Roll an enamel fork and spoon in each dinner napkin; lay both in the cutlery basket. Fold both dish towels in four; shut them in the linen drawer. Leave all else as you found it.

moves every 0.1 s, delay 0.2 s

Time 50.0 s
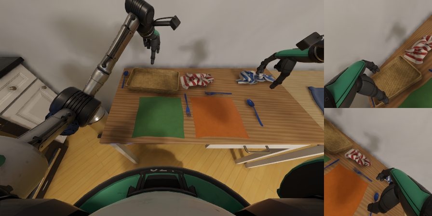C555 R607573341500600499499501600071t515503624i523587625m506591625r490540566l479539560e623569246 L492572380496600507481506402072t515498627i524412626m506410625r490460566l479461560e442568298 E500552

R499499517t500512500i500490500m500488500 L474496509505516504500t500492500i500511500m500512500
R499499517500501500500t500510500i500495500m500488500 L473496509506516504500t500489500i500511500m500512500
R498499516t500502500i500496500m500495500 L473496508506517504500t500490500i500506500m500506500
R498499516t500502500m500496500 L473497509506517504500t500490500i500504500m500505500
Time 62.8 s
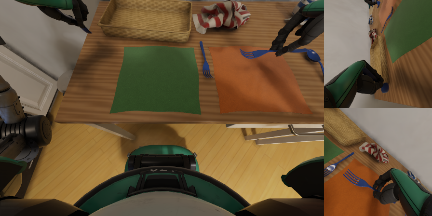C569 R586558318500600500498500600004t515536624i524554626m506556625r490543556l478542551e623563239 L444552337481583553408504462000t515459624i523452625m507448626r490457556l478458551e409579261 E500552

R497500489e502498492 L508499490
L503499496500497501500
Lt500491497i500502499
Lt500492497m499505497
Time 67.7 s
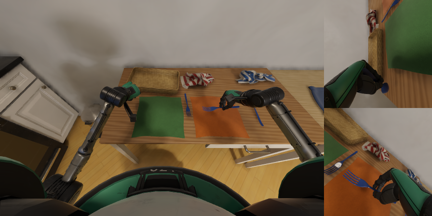C555 R584618337500600500499500600003t514536625i524554626m506555625r490543556l478542551e611586233 L460614347450578539432494426000t515460624i523452625m506448625r490458557l478458552e430604244 E500552

L524503487501485506500e514499512
L523505488501485506500e514499516
Rt502506498i499497499m500499500 L523504489501486505500e516498518
L524504488500486505500e519497519
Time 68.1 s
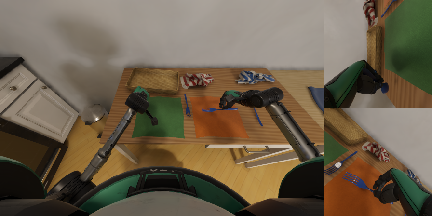C555 R584618337500600500499500600000t514542623i523551624m506552623r490543556l478542551e611586234 L470616342438573527450490414000t515460624i523452625m506448625r490457556l478458551e439605247 E500552

Rt501500502i500499501m500499502r500497511l501497509 L525503487500485505500e526498516
L525503486501485505500
Rt500500501i501500500m500500501 L524504486501485505500
Rt501505498i500497499m500497499r500500502l500500502 L522505488500485505500e528494512
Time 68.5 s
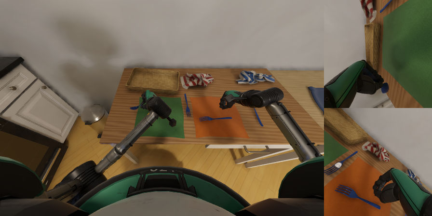C555 R584618337500600500499500600000t515542623i523551625m506552624r490542558l478541552e611586233 L480618336428568514470488405000t515460624i523452625m506448625r490457556l478458551e446604253 E500552

Rt501509497i499495498m500495498r500500497l500501498 L520505490500486505500e523491518
Rt501511496i498494498m500494497l501500497 L516505492500491504500e514493514
Rr500500497l501501497 L513507493e507496507
Rt501509497m499496498r500500497l501501497 L510508495e502498504
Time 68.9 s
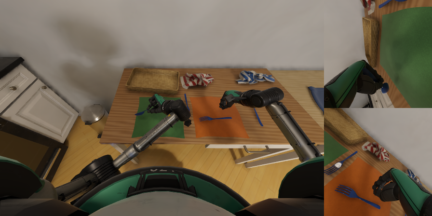C555 R584618337500600500499500600000t515542624i524551625m506551625r490540565l479539559e611586234 L488619331422563499492488401000t515460624i523452625m506448625r490457556l478458551e458602258 E500552

Rm499496498r500500497 L508509496t501491497m500503498e501498504
Rr500500497l500500498 L508509497e501499504
Rr500501497l500500498 L509509497r500501500e502498504
Rl500500498 L508509498r500501501e502498504
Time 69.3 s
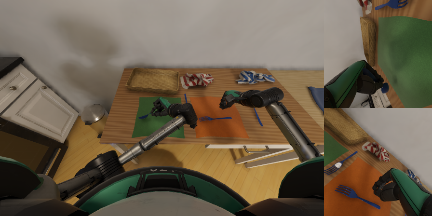C555 R584618337500600500499500600000t515543624i523550625m506550625r490540561l479540555e611586234 L493623328421561496495487401000t515460624i523452625m506448625r490457556l478458551e460601261 E500552

Rr500501497l500501498 L507509498e501498504
Rr500501498l500501498 L507509498500500499500e501498505
Rr500501498 L506509498e501498504
Rr500501499l500501499 L504505499e501498503
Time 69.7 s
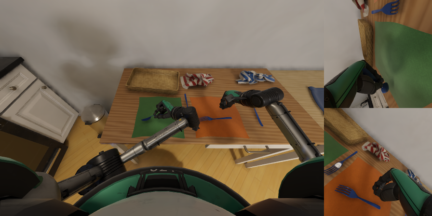C555 R584618337500600500499500600000t515543624i523550625m506550625r490541558l479540553e611586233 L496627327421561496495487401000t515460624i523452625m506448625r490458557l478458551e461600262 E500552

Rr500501499
hold
hold
hold
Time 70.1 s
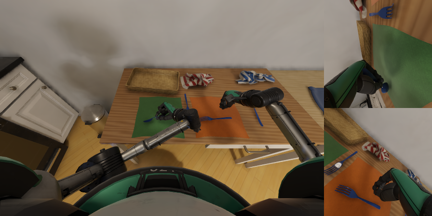C555 R584618337500600500499500600000t515543624i523550625m506550625r490542556l478542551e611586233 L498629327422562496495487401000t515460624i523452625m506448625r490458557l478458552e461599264 E500552

hold
L500500500
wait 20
L500502500
L500505500e498499504
L500507500e496498506
L499507500e496498506
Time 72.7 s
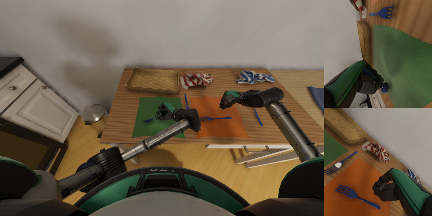C555 R584618337500600500499500600000t515543624i523550625m506550625r490542556l478542551e611586233 L498629327422562496495487401000t515460624i523452625m506448625r490458557l478458552e461599264 E500552

L499505500
Lt501492498m500502500l501500501
hold
hold
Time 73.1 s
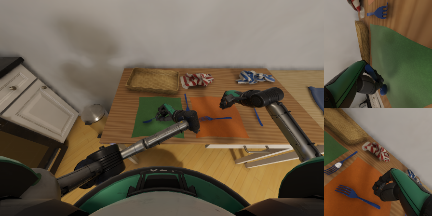C555 R584618337500600500499500600000t515543624i523550625m506550625r490542556l478542551e611586233 L498632327421562496495487401000t515460624i523452625m506449625r490458557l478458552e460599266 E500552

hold
Lt501494498
Lt500498499i500501500m500501500
Lt500501500i500499500m500499500
Lt500501500m500498500
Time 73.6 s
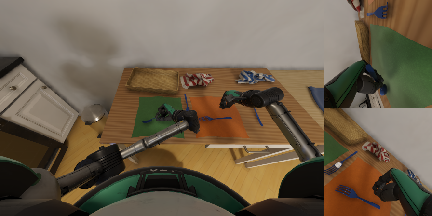C555 R584618337500600500499500600000t515543624i523550625m506550625r490542556l478542551e611586233 L498632327421562496495487401000t515460625i523452625m506449625r490458558l479458552e460599266 E500552

Lt500502500i500498501m500497500
Lt500502500i500497501m500497500
Lt500505500i500493501m500494500r500501501l500501501
Lt500510500i500486501m500490500r500500503
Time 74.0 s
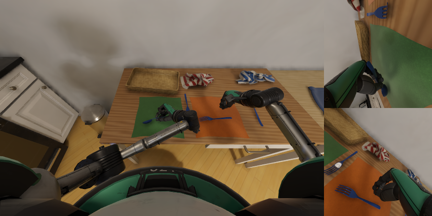C555 R584618337500600500499500600000t515543624i523550625m506550625r490542556l478542551e611586233 L498632327422562496495487401000t515462625i524449626m506446626r490458558l479458552e460599266 E500552

Lt500514500i500484501m500486500r500500504l501503503
Lt500516500i500484500m500483500r500500504l501503503
Lt500513500i500485499m500486500r500500503l500501505
hold
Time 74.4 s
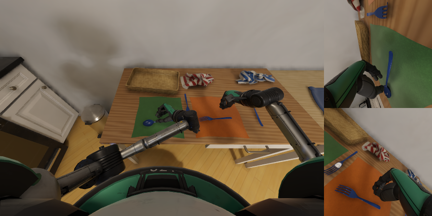C555 R584618337500600500499500600000t515543624i523550625m506550625r490542556l478542551e611586233 L498632327422562496495487401024t515474625i524435627m506434625r490458561l479461554e460599266 E500552

Lt500504499i500494499r500500502l500499503
hold
hold
Lr500501501
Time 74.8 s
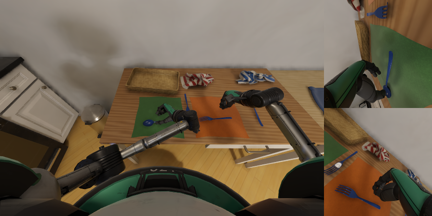C555 R584618337500600500499500600000t515543624i523550625m506550625r490542556l478542551e611586233 L498632327422562496495487401046t515484625i524423626m506423625r490458564l478461559e460599266 E500552

hold
Lr500501501
Lr500501501
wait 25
R499500501500499500500 L499498500
R494499503500493500500t501506498i499498499m500498499r500500501l500500501 L496491500502499496500e492500503
R489498506500487500500t501497500i501506501m500506500r500499504l501499504 L493483500505497493500e485500503
R486498508500485500500t500488500i501512501m500513500r500498508l501498506 L490479500506496491500
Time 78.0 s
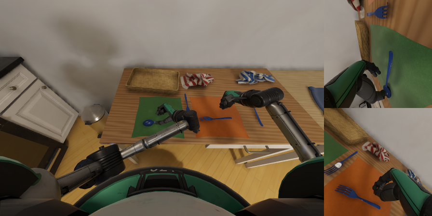C555 R584618337500600500499500600000t515543624i523550625m506550625r490542556l478542551e611586234 L498632327422562496495487401047t515484624i523422625m506422625r490460566l479461559e460599266 E500552

R485498508500484500500t500485500i501513501m500514500r500499505l501498506 L490479499505496490500
R485499508500484500500i500510499l500499504 L488481498505497490500
R484500508500484500500r500500502l500499503 L487483498505497490500
R484502509500483500500r500499503l500500502 L484487498503498489500
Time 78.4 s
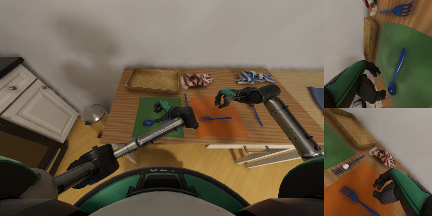C555 R579618340500600500479500598012t515534624i524560626m506561625r490541563l479540557e613584238 L495625327430571498498495400047t515484624i523422625m506422625r490460566l479461559e454599266 E500552

R484504509500481500500 L482490497501499488500
R483504509500481501500 L479493497500499488500
R482505509500481501500 L479494497500499487500
R482505509500481500500 L478494496500500487500
